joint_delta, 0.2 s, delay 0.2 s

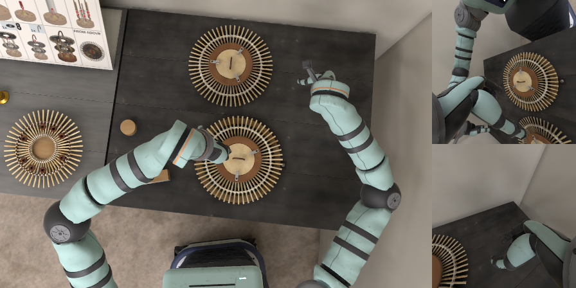R joints 95 65 -39 81 104 -123 154, 711 -304 131, 32 44 -84, 32 -88 -35, 19, tips 13 18 105, 13 61 105, 5 36 62. L joints 137 45 -76 80 -83 90 75, 562 -42 214, 55 -8 -83, 65 67 36, 55, tips 13 7 104, 13 -85 105, 5 -36 63. Torso joints 74. Base. Camera 430 -30 1137, 13 -1 -99, -11 -99 0

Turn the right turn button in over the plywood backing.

R500499500498499500499501t500500500i499500500m500500500 L532567519472537575524500i500500500m500500500 B500500500
